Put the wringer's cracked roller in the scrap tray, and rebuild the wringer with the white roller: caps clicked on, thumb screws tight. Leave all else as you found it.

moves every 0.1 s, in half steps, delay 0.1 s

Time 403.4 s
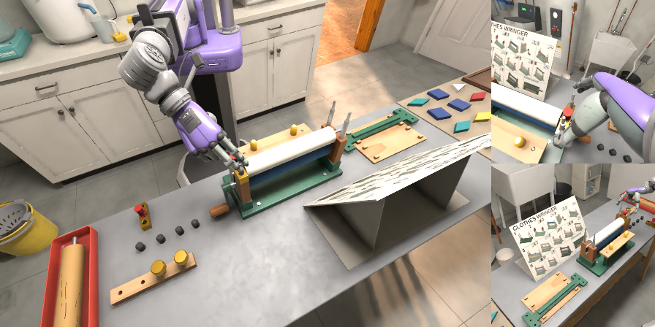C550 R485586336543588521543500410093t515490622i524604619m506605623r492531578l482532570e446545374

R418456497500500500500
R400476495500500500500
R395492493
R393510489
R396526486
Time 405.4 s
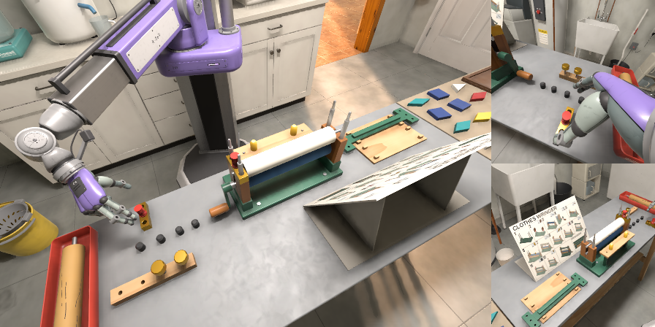C550 R414623324543588521543500410093t515490622i524604619m506605623r492531578l482532570e386576361

R501546502
R503538501
R501530502
R498518501
R498508501
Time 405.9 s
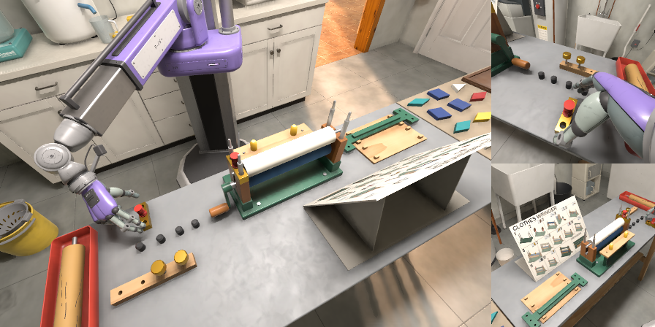C550 R414634324543588521543500410093t515490622i524604619m506605623r492531578l482532570e386586361

hold
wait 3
R501498502
R503498501
hold
hold
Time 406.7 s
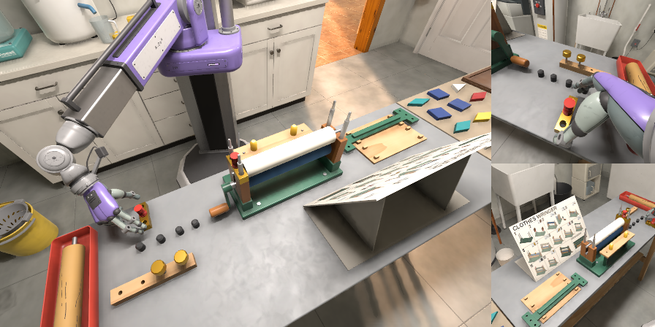C550 R414635324543588520543500410093t515490622i524604619m506605623r492531578l482532570e387587360

hold
R498506501
R498512501
R499518503
R501518504
R501516504
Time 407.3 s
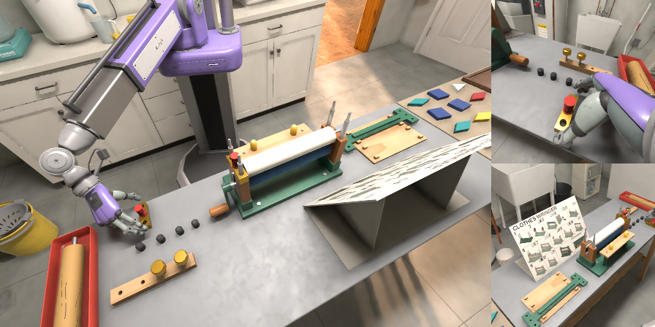C550 R414638324543588521543500410093t515490622i524604619m506605623r492531578l482532570e387589360

R499514503
R498508501
hold
hold
hold
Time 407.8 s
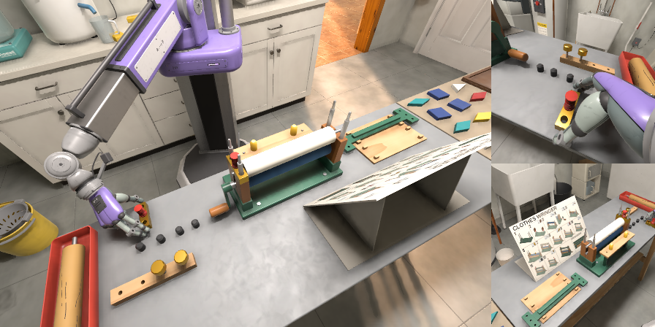C550 R414641324543588521543500410093t515490622i524604619m506605623r492531578l482532570e387591360

Rt500503500i500497501m500497500
Rt500507500i500494502m500493500
Rt500510500i500491503m500490500
Rt500510500i500490503m500489500
Rt500510500i500490502m500489500
Rt501500500i500499500m500501500
Rt501512501i499495501m500496500r500500498l501500499
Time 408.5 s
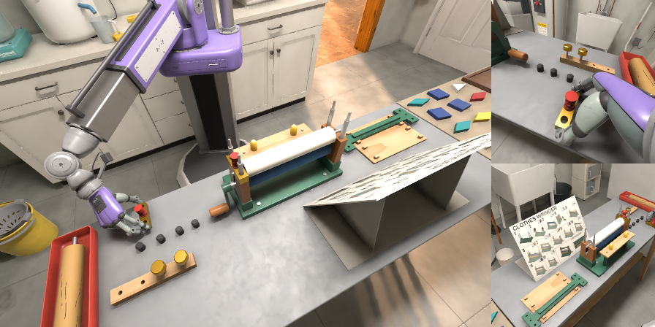C550 R414641324543588520543500410080t515499622i524594622m506594623r492531578l482532570e387591360

Rt501525500i499490502m500490500r500499496l501499496
Rt502534498i499484502m500484499l502499496
Rr500499496l502499496
Rt502533497i499484502m500484499r500499496l502500496
Rr500499496l501499496
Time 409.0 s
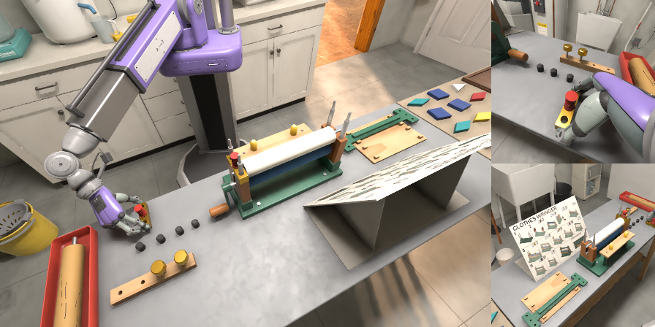C550 R414641325543588520543500410078t515500622i524594622m506593623r492530574l483531565e386591360

Rr500499496l501499496
Rr500499496l500499497
Rr500499496l500500498
Rr500499496l500500498
Rr500499496l500501498
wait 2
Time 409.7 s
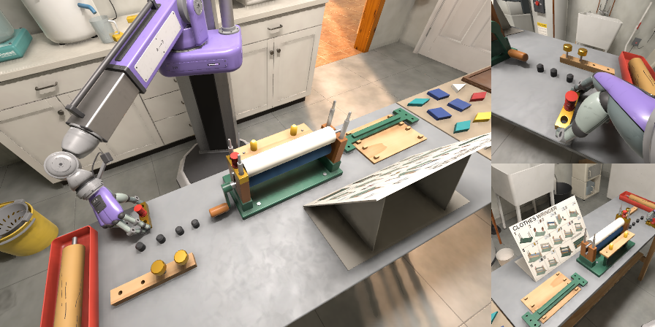C550 R414641324543588520543500410078t515500622i524594622m506593623r492528567l483530558e386591360

Rr500501498l500501499
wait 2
R501490502r500501498
R503478501
R504462500
R505448502
R511426506
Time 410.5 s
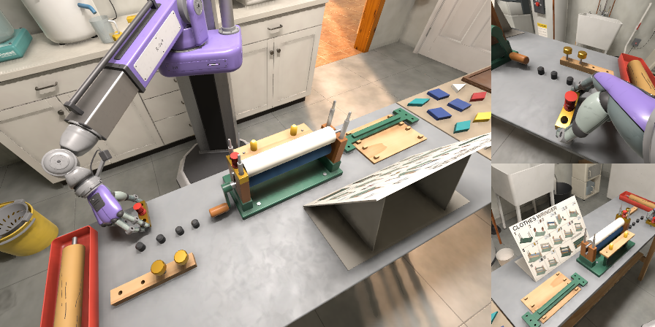C550 R415637324543588521543500410078t514500622i524593622m506593623r492529564l483531556e387588361

R517408511
R519398510
R517396511t504533497m499484499
R517394511
R517394511
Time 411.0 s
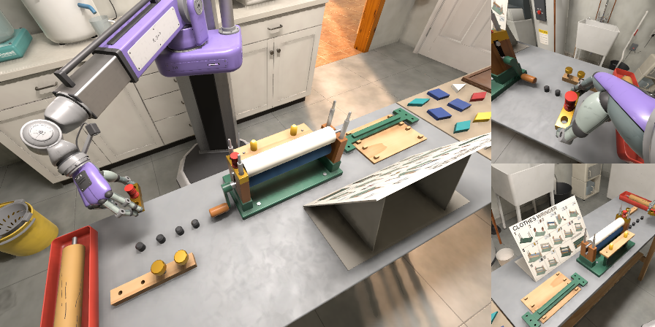C550 R418616326542588520543500410078t514500622i524593622m506593623r492529564l483531556e391570363

R521396511
R530400512
R548412520
R568428526
R578444530
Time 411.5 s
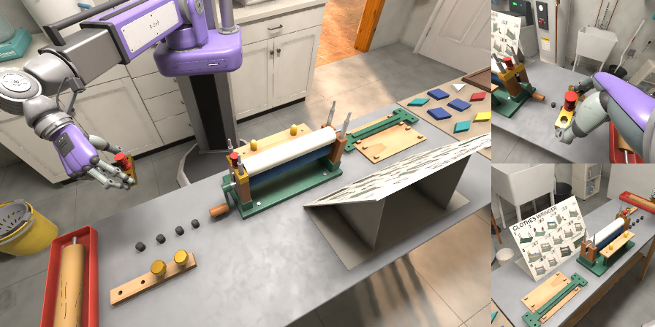C550 R426590329542588520543500410078t515500623i524593622m506593623r492529564l483531556e397549367

R582454529
R585456527
R587454525
R587456527
R591462530
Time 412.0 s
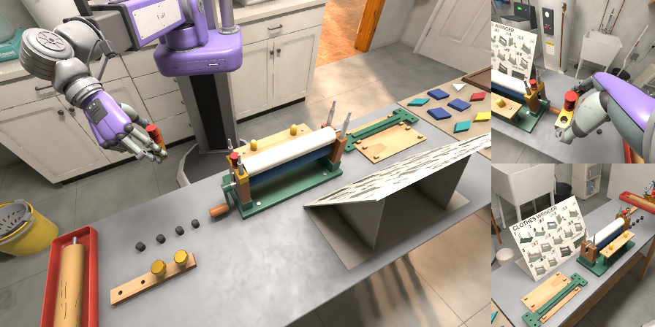C550 R450577337542588520543500410078t515500623i524593622m506593623r492529564l483531556e419537376

R591470531
R592478529
R594484528
R597490529
R602494532
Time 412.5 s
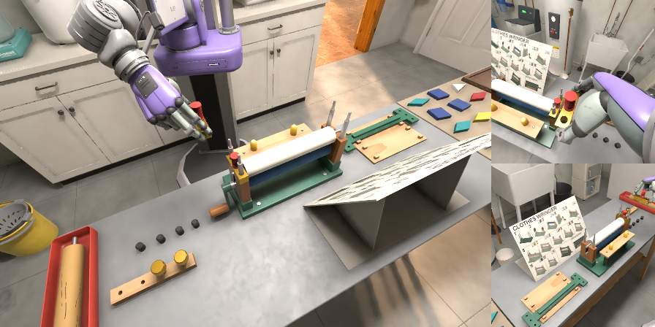C550 R472572343542588520543501410078t515500623i524593622m505593623r492529564l483531556e435534382

R603498529
R601500530500500496500
R598502531t502533497m501485499
R594500533
R594496533
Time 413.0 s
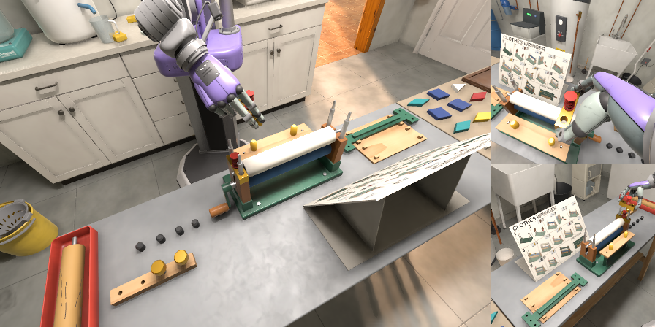C550 R498572351543588521543500410078t515500623i524593622m506593623r492529564l483531556e456534388

R596494532
R597494529
R596498527
R595500526501500497500
R589502526
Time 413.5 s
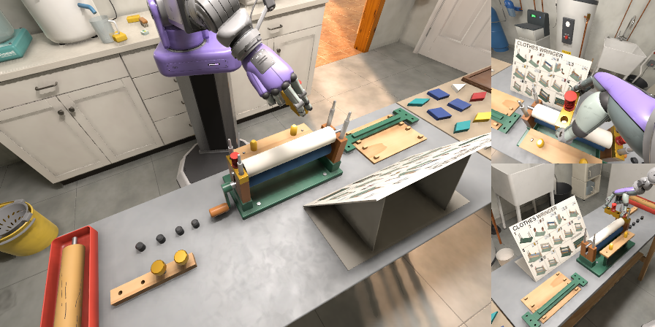C550 R524572359543588521543500410078t515500623i524593622m506593623r492529564l483531556e476534394

R585502525
R578504524
R571504522
R559506520
R550510519
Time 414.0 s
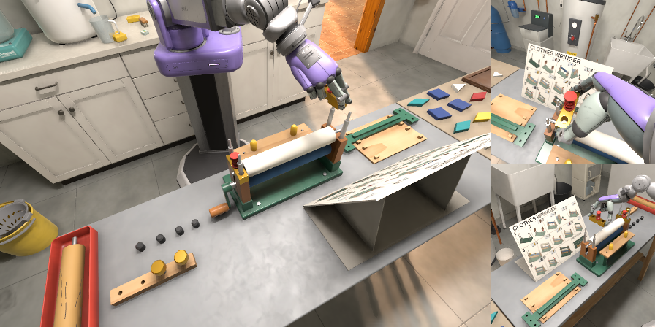C550 R546574365544587521543501410078t515500623i524593622m506593623r492529564l483531556e494536398

R531516514
R515518507
R503518503
R503516501
R501508502
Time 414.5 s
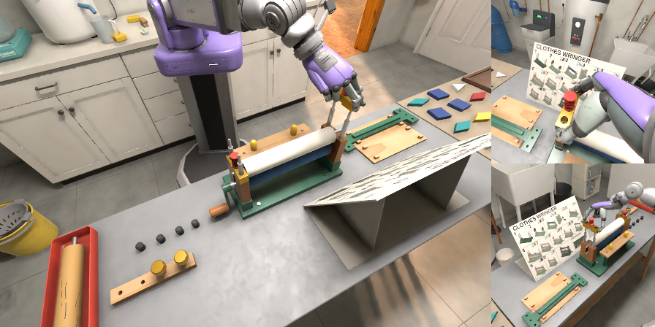C550 R554579368544587521543500410078t515500623i524593622m506593623r492529564l483531556e501541400

hold
R496496501
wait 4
R496494501
Rt504533497i498486502
hold
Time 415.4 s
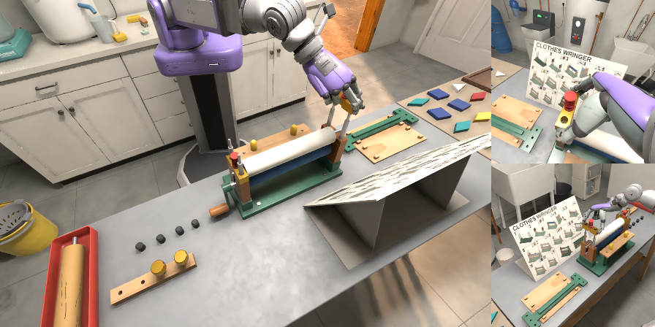C550 R554580368544587521543500410078t515500623i524593622m506593623r492529564l483531556e501541400

hold
R496500500500500496500
R495502498502500493500
R496506500
R498512501501502497500
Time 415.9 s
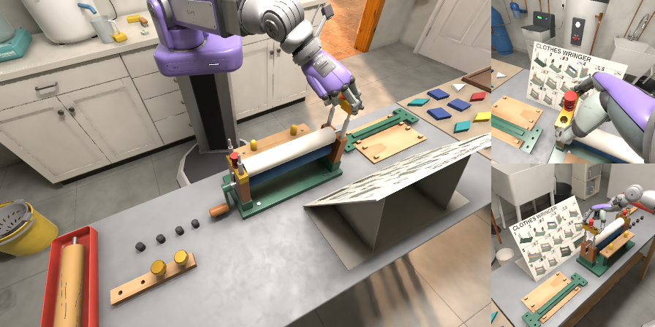C550 R554581368546586522543500410078t516500623i523593622m506593623r492529564l483531556e500542400

R499516503499502498500
R498516501
R498516501
R497514499
R498508501t502533497m500485499
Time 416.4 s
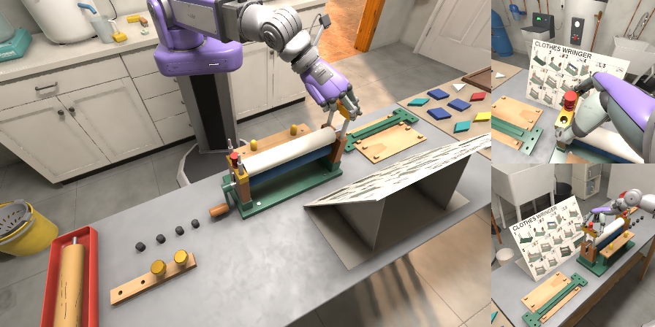C550 R554586368547585521542499409078t516500623i523593622m506593623r492529564l483531556e500547400

hold
R498496501
hold
hold
R498500501
R498504501
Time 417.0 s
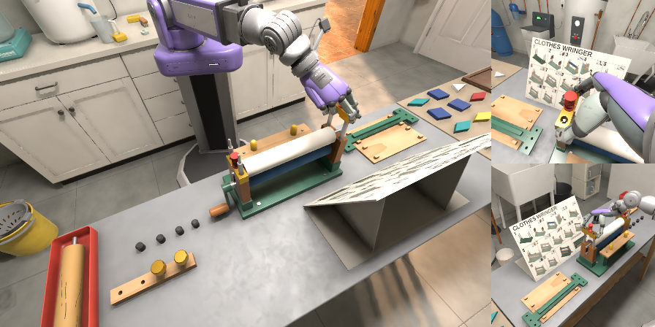C550 R554587367547585521542499409078t515500623i523593622m506593623r492529564l483531556e500547400

R496508501
R496508501
R496512501
R497520503t500533497i499486502
R497532503
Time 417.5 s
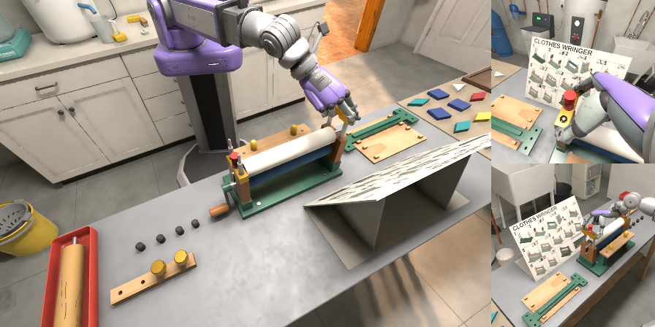C550 R554589367548585521542498409078t518500623i525594622m507593623r492529564l483531556e500549400

R499542503t499533497i498484502
R500544500
R496530501t504533497m500484499
R496526500
R496522500
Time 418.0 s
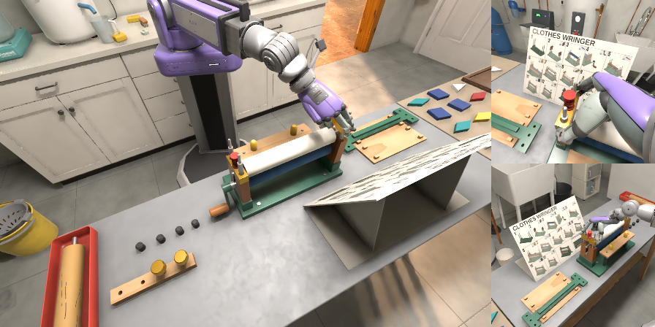C550 R554598367548585521542499409078t515500623i524594622m506593623r492529564l483531556e500556400

R498516501
R496510501
R496508501
R496508501
Rt504533497
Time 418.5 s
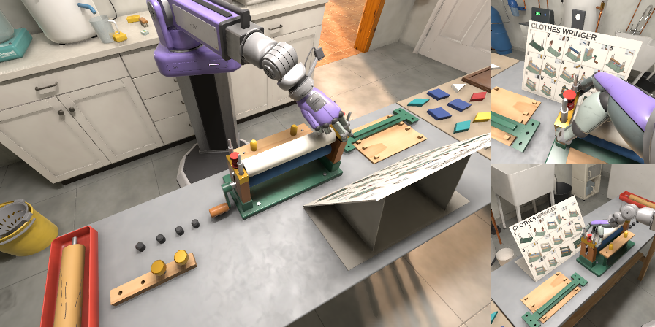C550 R554603367547585521542499409078t516500623i524594622m506593623r492529564l483531556e500560400

hold
R498496501
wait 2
R496498501
R499502503
hold
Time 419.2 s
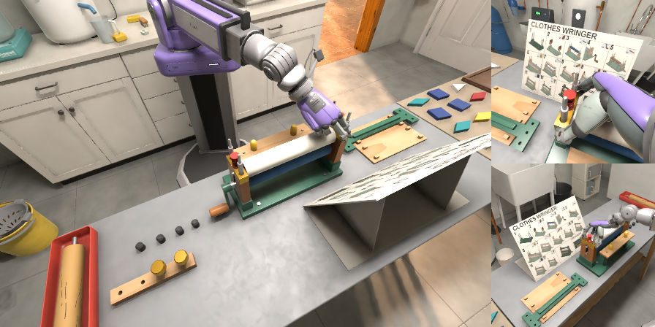C550 R554603367547585521542499409078t517500623i524593622m506593623r492529564l483531556e500561400

R498500501
hold
hold
R499500503t503526499i499489502m499489500
Rt501509501i500496501m500496500
Rt500499500i500501500m501500500r500501500
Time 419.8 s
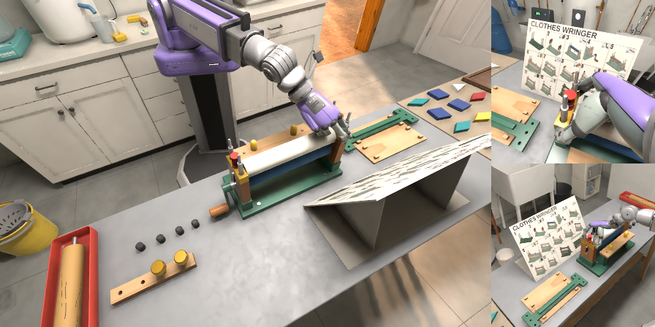C550 R554604368548585521542499409079t517499623i524594622m506593623r492529564l483531556e500561400

Rm500501500r500500501
Rt500499500r500499500
Ri500501500m500501500r500500499
Rt500497500i500502499m500503500r499500500
Rt500494500i500507498m500508500r500500503l500500502
Rt499494500i500508498m500509500r499501507l500499506
Rl500500510
Ri500502499l500499508
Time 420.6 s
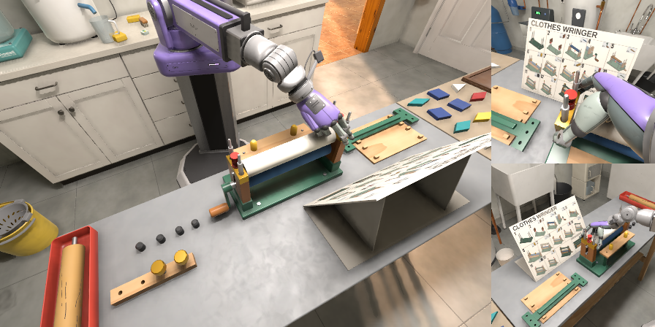C550 R554604368547585521542499409093t516492622i524602620m506602623r492529568l483531559e500561400

Rr500501503l500501507
Rr500501503l500502505
Rr500501503l500502504
Rr500500502
R498496501r500500502l500501502
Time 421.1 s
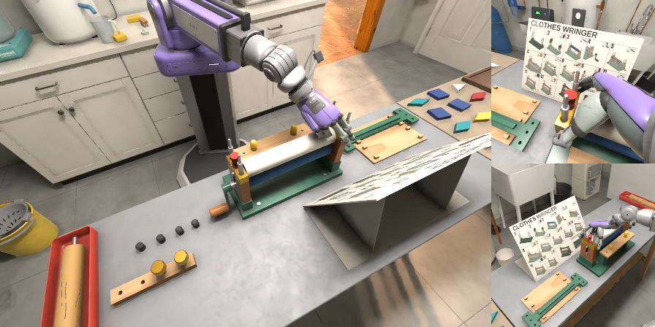C550 R554604368547585521542499409093t516490622i524604619m506605623r492531576l482532569e500561400

R500488500
R500476500
R498458501
R496442501
R496430500
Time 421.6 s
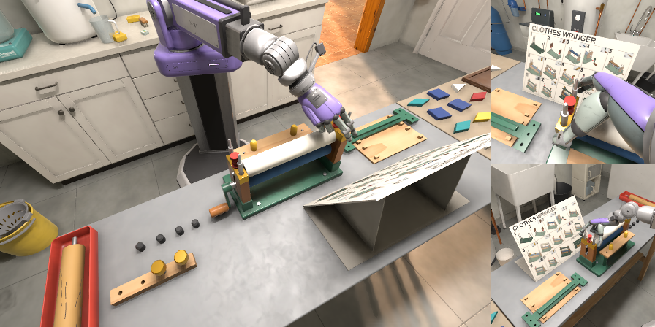C550 R554598368547586521542499409093t516490622i524604619m506605623r492531578l482533570e500558400

R500426500
R506424504
R516426513499498503500
R538442533496498512500
R564460550491498523500
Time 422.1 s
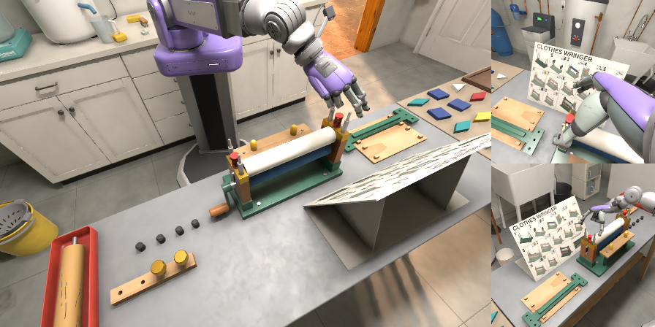C550 R557580369546587521542499409093t516490622i524604619m506605623r492531578l482533570e501543401

R579482560488498526500
R579500562488498526500
R575520561490500523500
R569534557491500521500
R571542556492500518500
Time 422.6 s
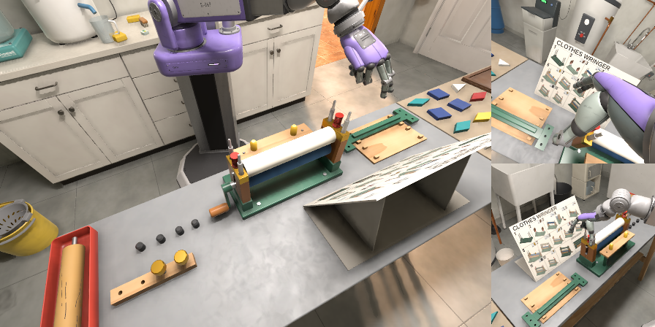C550 R575580384525596512543500410093t515490622i524604619m506605623r492531578l482533570e525535414

R575546555491498516500
R576548554491498516500
R573546551492500518500
R571546552492500518500
R567546547491500516500
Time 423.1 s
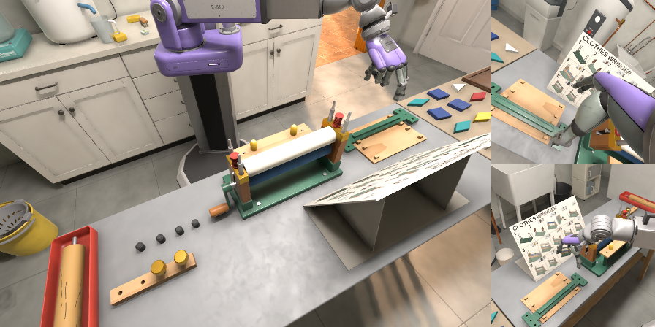C550 R594592398509599505543501410093t515490622i524604619m506605623r492531578l482533570e549543428

R561558541494500513500
R553568533495500510500
R539572524
R526568518
R512548510
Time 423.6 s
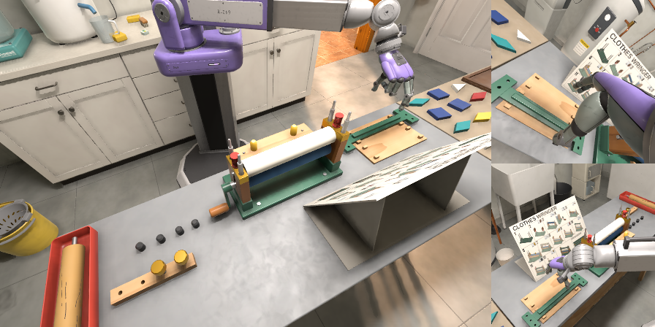C550 R608609406499600500543500410093t515490622i524604619m506605623r492531578l482533570e568556437

R507528506
R503510501
hold
hold
hold
R497508499t500503500i499497502m500497500
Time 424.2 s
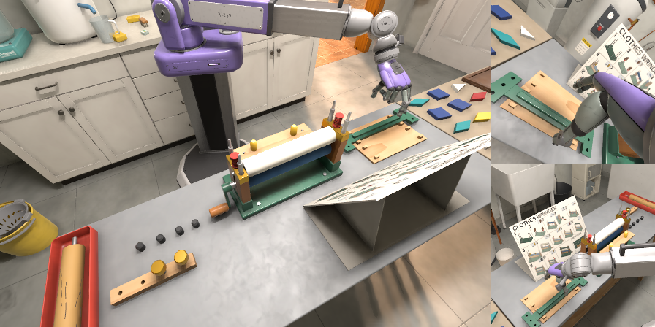C550 R610615407500600500543500410093t515490622i524604619m506605623r492531578l482533570e570563438

R497520499t500507499i499494502m500493499
R496534500t499510500i500491503m500491500
R496542501t499510500i500492503m500490500
R496550501t500510500i500492502m500490500
R496550501t500510500i500492502m500489500
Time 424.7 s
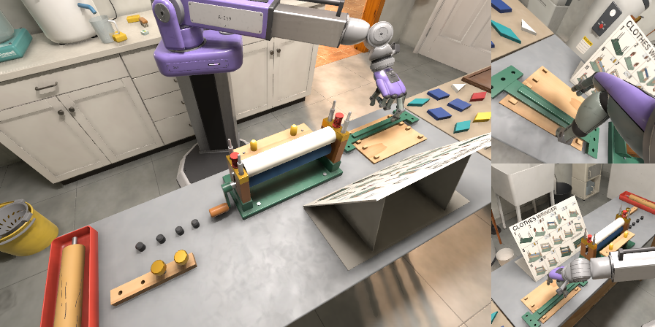C550 R609623407500600500543501410077t515502622i524594622m506593623r492531578l482533570e570568438

R496548500t500509500i500493501m500496500
R497544499t500501500m500495500
R500536500t500499500i500497500
R500524500t500499500i500497500
R500510500t500503500
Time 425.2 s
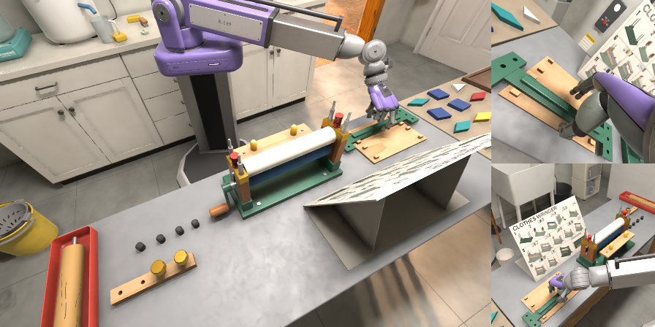C550 R609635407500600500543500410060t515509622i524584623m506584623r492531578l482533570e570580438

R497502499i500499500m500497500
Rt501513499i500495500m500493499r500499497l501499498
Rt500501500i500501500m500500499r499500500l500500501
R500500500i500501500m500503500
R500504500r500500501
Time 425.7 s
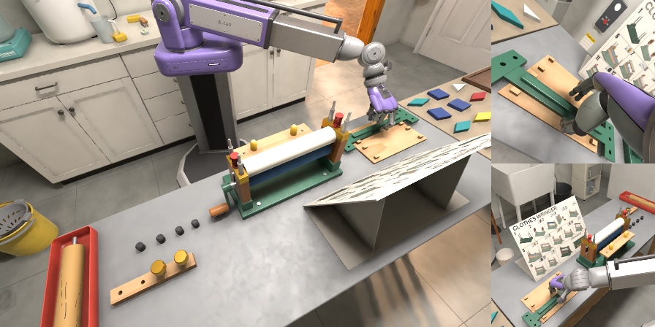C550 R609635407500600500543500410053t515514622i524583623m506582622r491531578l481532570e570580438

R499510498
R499514498l501500500
R499518498
R499516498
R499512498
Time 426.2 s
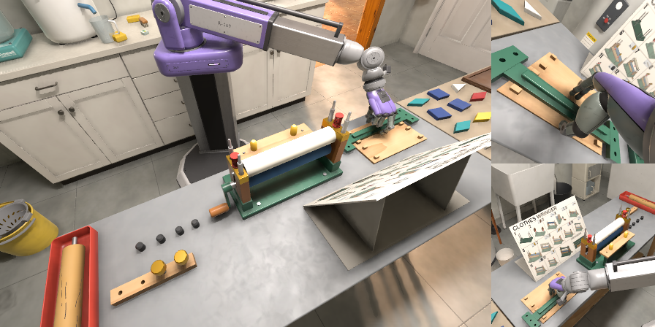C550 R609639407500600500543500410056t515512622i524583623m506583623r491531578l482532570e570583438

R499506498
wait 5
Rt500501499
R499500498
hold
Rt500499500
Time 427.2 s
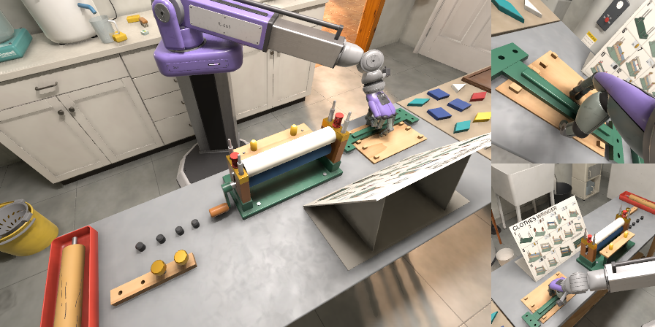C550 R610640406500600500543500410055t515513621i524583623m506582623r491531578l482532570e571585437

hold
Rt500501501i500499500m500497500
Rt500503501i500497500m500495500
hold
R498500501t500504500i500497500m500495500
Rm500495500
Rt500504500i500498500m500495500
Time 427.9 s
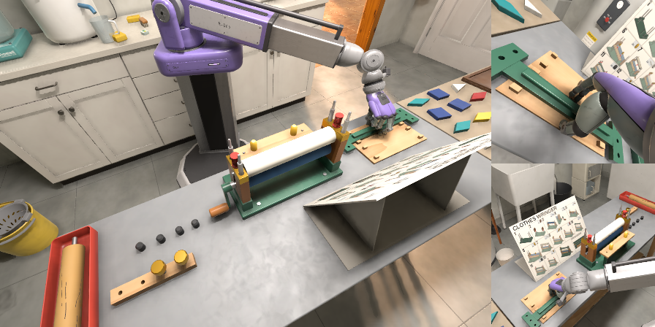C550 R610640407500600501543501410049t515514622i524580623m506576623r491531578l482532570e571584437

Rt500504500i500498500m500495500
Ri500498500m500495500
Rt500505500i500496500m501500500
Rt500505500i500494500m500501500
Rt500505500i500493500
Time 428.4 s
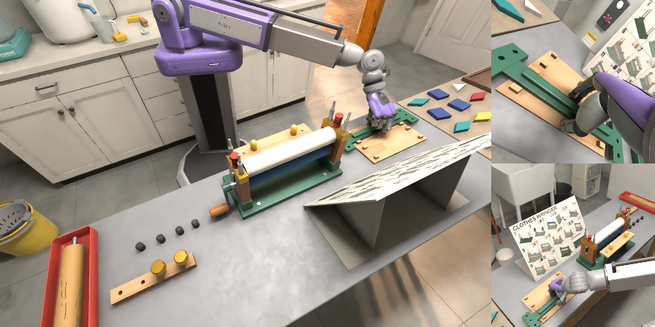C550 R610640406500600501543501410042t515517623i524576623m506572623r491531578l482532570e571584437

Rt500506500i500493500
Rt500506500i500494500
Rt500507500i500498500
Rt500507499
Rt500508499
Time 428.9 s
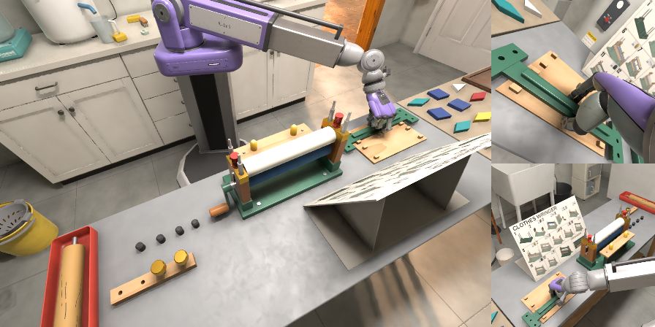C550 R610640407500600501543501410036t515521623i524571624m506573623r491531578l482532570e571584437

Rt500507499
Rt501513496i499488498m500494498r500500498l501500499
Rt503528490i498480496m500486496r500499496l501499497
Rt505540481i497473492m499479492r500499496l502499496
Rt505541480i496473492r500499496l502499496
Ri496473492r500499496l502500496
R498498501r500499496l501499496
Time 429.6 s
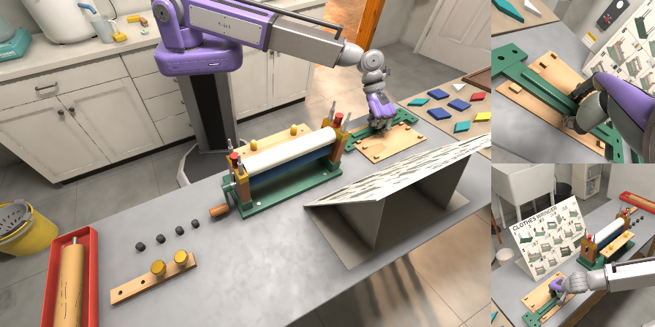C550 R610640406500600501543501410029t515525622i524569623m506569622r492530575l483531566e571584437

R498494501r500499496l501499496
R497492499r500499496l501499496
R497486499r500499496
R497482499r500499496
R500480500t506541479r500499496l500501499
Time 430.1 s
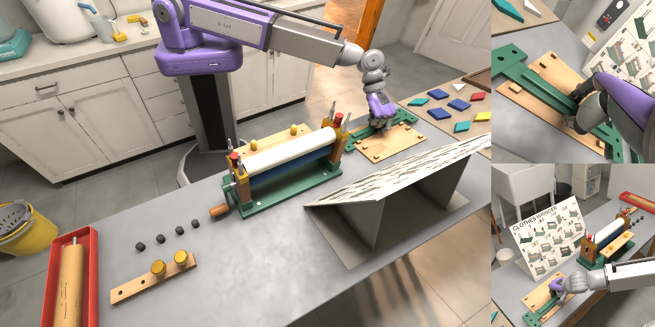C550 R610640406500600501543501410029t515525622i525569623m505570622r492529569l484530560e570584437

hold
R500486500
Rr500501497l500501499
hold
R498492501
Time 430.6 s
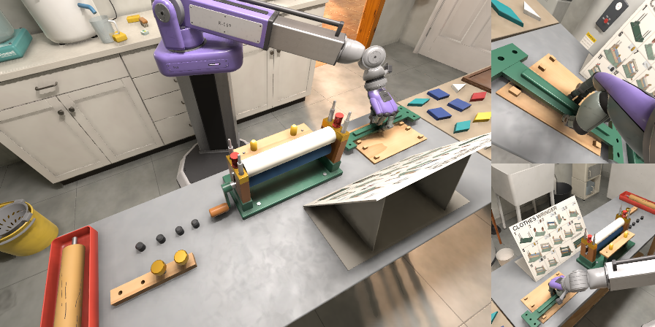C550 R610637406500600500543500410029t515525622i525569624m505570622r492528566l483531557e571582437

R498482501
R498468501
R499452503
R500440504
R499432503
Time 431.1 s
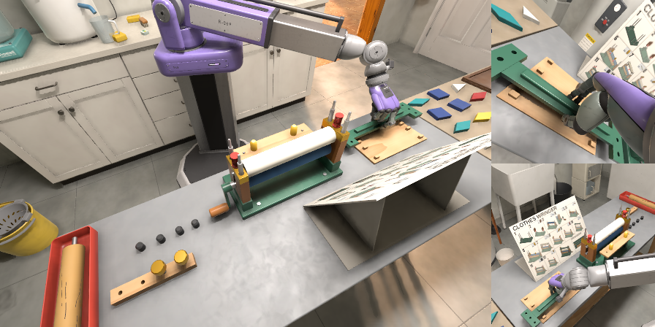C550 R610632406500600500543500410029t515525622i525569624m506570622r492529564l483531556e570578437

R498426501
R500416500
R500410500
R500408500
R498410501
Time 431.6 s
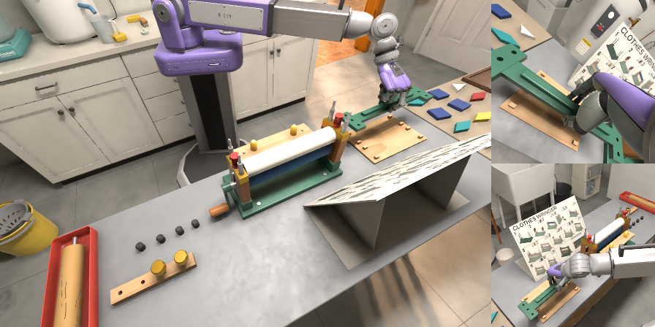C550 R610614407500600500543500410029t515525622i525569624m506570622r492529564l483531556e570562438

R496412501
R494414500
R492414501
R486416497
R476418488
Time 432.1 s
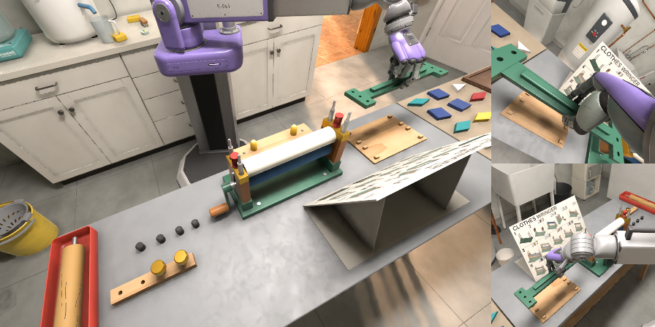C550 R609590407500600500543500410029t515525622i525569624m506570622r492529564l483531556e569540438

R465426475
R453436467
R445450461
R437462460
R432472457
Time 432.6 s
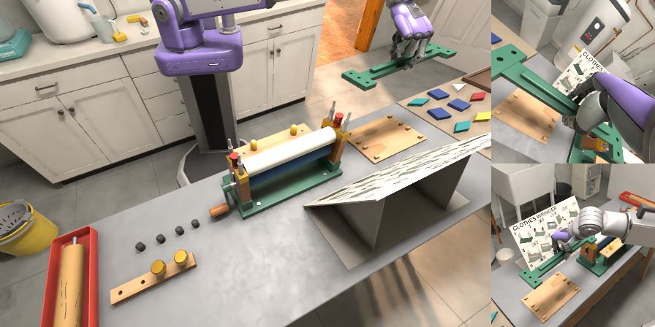C550 R600576401500600501543500410029t515525622i525569624m506570622r492529564l483531556e561529433

R427482455
R426490453
R426494453
R428496452t507541479i496472491r499500498
R427496455
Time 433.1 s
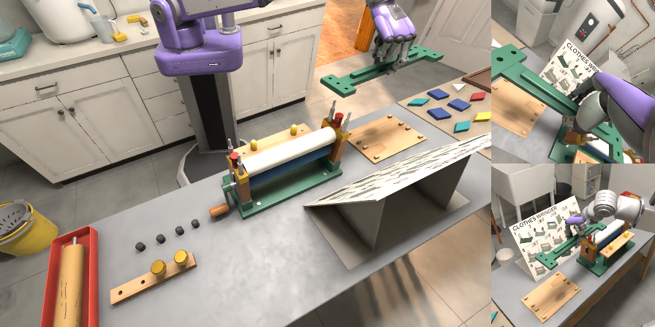C550 R580573388500600501543500410029t515525622i525569624m506570622r492529564l483531556e541527421

R428494457
R426494458
R426496458
R423496456
R428492457
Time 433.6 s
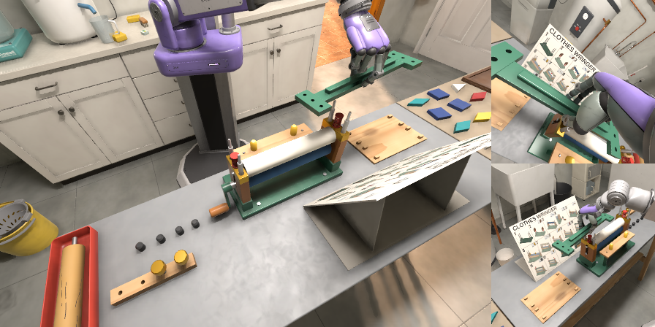C550 R564573377500600501543500410029t515524622i528568623m506570622r492528564l483531556e528528415

R429490454
R429492454
R426496458t508542479i492472491
R423498461
R424498463500502500500
